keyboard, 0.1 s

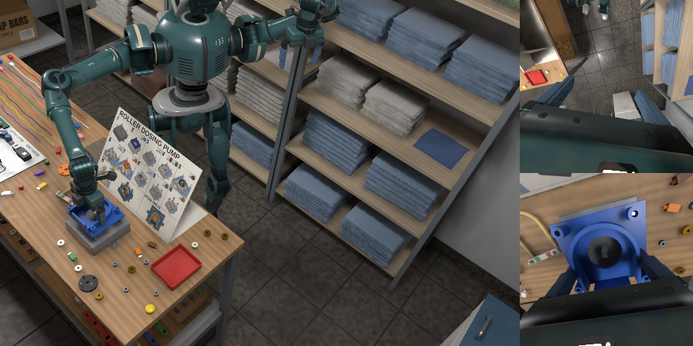R -395 1234 930, 0 100 0, 76 0 -65, 103. L 229 816 1285, 0 100 0, 92 0 39, 110. Base. Camera 2206, 9 72 69, 99 -12 0

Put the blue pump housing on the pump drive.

R> d1 f1 x9
